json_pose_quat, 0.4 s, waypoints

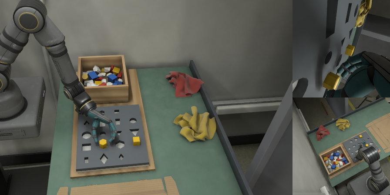R 413 -161 57, -6 -83 -56, 100 -6 -3, 38, tips 13 14 104, 18 65 105, 4 65 105. Base. Camera 421 -851 897, 15 72 -67, 99 -16 5
{"arm": {"position": [0.413, -0.161, 0.057], "rotation": [0.315, 0.637, 0.610, -0.350], "gripper": 0.038, "thumb": [0.013, 0.014, 0.104], "index": [0.018, 0.065, 0.105], "middle": [0.004, 0.065, 0.105]}, "base": [0.000, 0.000, 0.000]}

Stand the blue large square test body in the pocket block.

{"arm": {"position": [0.426, -0.121, 0.104], "rotation": [0.314, 0.630, 0.638, -0.310], "gripper": 0.039, "index": [0.018, 0.064, 0.105]}}
